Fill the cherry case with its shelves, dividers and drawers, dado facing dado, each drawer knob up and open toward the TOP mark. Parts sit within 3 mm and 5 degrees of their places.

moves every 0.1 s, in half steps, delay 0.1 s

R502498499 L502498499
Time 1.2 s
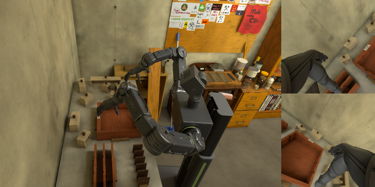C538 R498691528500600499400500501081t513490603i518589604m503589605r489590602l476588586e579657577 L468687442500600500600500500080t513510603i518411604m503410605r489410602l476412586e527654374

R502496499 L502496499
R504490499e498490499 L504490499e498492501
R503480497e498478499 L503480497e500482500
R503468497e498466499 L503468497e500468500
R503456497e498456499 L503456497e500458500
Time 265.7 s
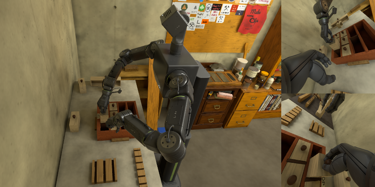C538 R455730490497600503469502405007t513530604i519548604m506551605r491536547l482535543e484672581 L477714438500600500567500426030t512482604i520440605m505439605r491466556l482467550e539652365

R503498503
Ri500498500
hold
hold
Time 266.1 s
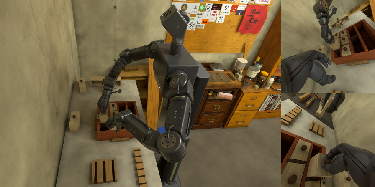C538 R455730490497600503469502405007t514530604i519547604m506551605r491536547l482535543e485672581 L477714438500600500567500426030t512482604i520440605m505439605r491466556l482467550e539652365

R502510501502498499500
R502522499502496499500e493500490
R502538499502496499500
R502548499
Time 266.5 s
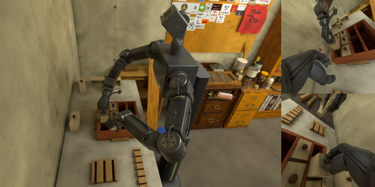C538 R455732490497600504470503405007t514530604i520547604m506551605r491536547l482535543e484672581 L477714438500600500567500426030t512482604i520440605m505439605r491466556l482467550e539652365

R502554501
R503556503
R503552503
R502546501t500509497m499493497
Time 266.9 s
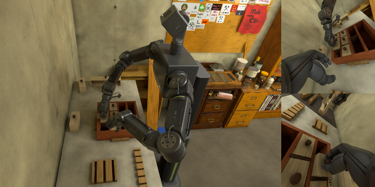C538 R455741490498600504471503404007t514530604i520547604m506551605r491536547l482535543e485675579 L477714438500600500567500426030t512482604i520440605m505439605r491466556l482467550e539652365

R501534502t500503499i500499500m500497499
R501524502t500499500i500501500m500501500
R501512502t500499500i500502500
Rt500499500i500503500m500502500
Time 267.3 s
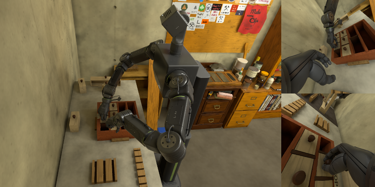C538 R454747490497600504471503404009t514528604i520548604m506552605r491536547l482535543e486678577 L477714438500600500567500426030t512482604i520440605m505439605r491466556l482467550e539652365

Rt500498500i500503500m500503500
Rt500493500i500507501m500506500r500499501l500499501
Rt500486500i501514501m500512500r500500503l500500502
Rt499484500i500517501m500513500r500498505l500499503
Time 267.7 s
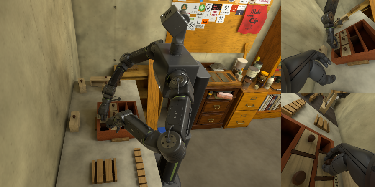C538 R454747490497600504471503404015t513526604i519550604m506556604r492536548l482535544e486678577 L477714438500600500567500426030t512482604i520440605m505439605r491466556l482467550e539652365

Rt499486500i500518501m499512500r500499503
Rt499491500i500515501m499508501r500498503l501498504
Rt500496500i500512501r500499503
R502488499t500503501i501502502m500498501r500500504l501499503
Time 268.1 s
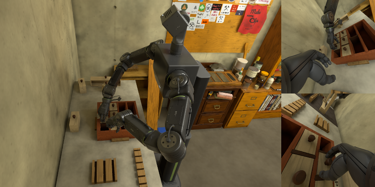C538 R455747491497600504471503404045t512510604i519565604m505569605r492533553l482533548e486678577 L477714438500600500567500426030t512482604i520440605m505439605r491466556l482467550e539652365

R500460500t500506500i501498501m500496500l500500502
R481434499500504500500m500495500
R448420501499512498500t500502500i500499500m500499500
R409432502498520499500t501507500i499497500m500497500r500500499l500500499
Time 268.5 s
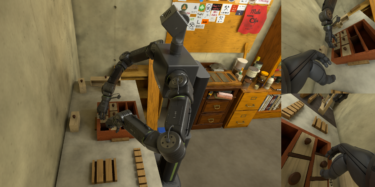C538 R453741490497600504469503405037t512515604i520564605m505565605r492534556l482533550e485676578 L477714438500600500567500426030t512482604i520440605m505439605r491466556l482467550e539652365

R371456501497528497500t500501500i500499500m500498500r500499500l501500500
R344478501496534499500t500504500i500497500m500497500
R331490501496538499500t500498500i500501500m500499500e457486425
R333496500496538499500i500501500e458488415
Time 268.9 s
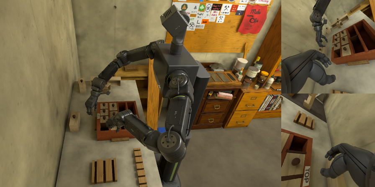C538 R431734490500600502455502411031t513518604i520562605m505562605r492533556l483533550e480672574 L477714438500600500567500426030t512482604i520440605m505439605r491466556l482467550e539652365

R341496500496536499500i500501500r500501500e460488401
R371502501496530501500e469494405
R409514502497522503500
R449522503499514504500
